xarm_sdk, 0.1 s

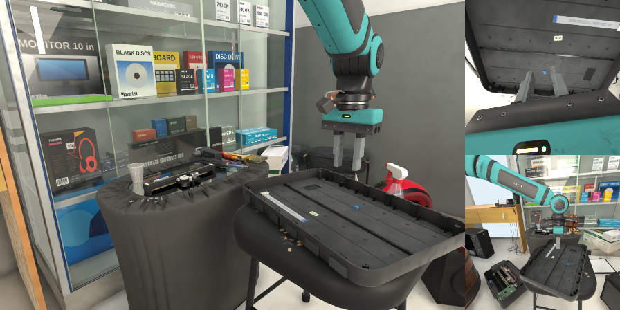R 1011 78 594, -1 0 -100, 3 100 0, 31. Camera 412 -161 785, 68 68 -27, 70 -71 -3
arm.set_servo_cartesian([1010.9, 78.3, 593.6, -179.9, -0.5, 178.2])
arm.set_gripper_position(239)

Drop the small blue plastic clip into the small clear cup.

arm.set_servo_cartesian([1063.8, 70.2, 546.7, -179.8, -0.2, 178.1])
